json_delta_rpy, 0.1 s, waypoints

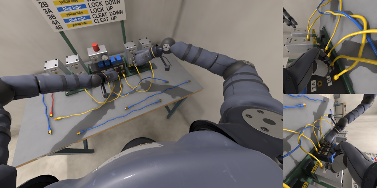R 595 -146 187, 69 16 -71, -23 97 -1, 13, tips 15 27 124, 15 66 125, 6 44 74, -10 40 66, -21 39 59. L 643 40 55, 66 13 -74, -19 98 0, 0, tips 16 -37 124, 16 -58 124, 7 -45 63, -10 -43 56, -22 -42 51. Base. Camera 118 -21 603, 50 -16 -85, -30 -95 0

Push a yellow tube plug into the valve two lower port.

{"right": {"position": {"x": -0.9, "y": -0.3, "z": 1.3}, "rotation": {"roll": 0.0, "pitch": -0.1, "yaw": 0.0}, "thumb": {"thumb_x": 0.0, "thumb_y": 0.1, "thumb_z": 0.0}, "index": {"index_x": 0.8, "index_y": 0.4, "index_z": -0.1}, "middle": {"middle_x": -0.2, "middle_y": 0.1, "middle_z": 0.2}, "ring": {"ring_x": 0.0, "ring_y": 0.1, "ring_z": 0.0}, "little": {"little_x": 0.0, "little_y": -0.5, "little_z": 0.1}}, "left": {"position": {"x": -8.4, "y": -3.0, "z": 1.7}, "rotation": {"roll": 0.0, "pitch": 0.2, "yaw": -0.8}, "thumb": {"thumb_x": 5.4, "thumb_y": -26.8, "thumb_z": -11.9}, "index": {"index_x": 5.4, "index_y": 25.3, "index_z": -12.1}, "middle": {"middle_x": 0.0, "middle_y": -0.1, "middle_z": 0.0}, "ring": {"ring_x": 0.4, "ring_y": 1.3, "ring_z": 1.0}, "little": {"little_x": 0.6, "little_y": 0.7, "little_z": 0.0}}}
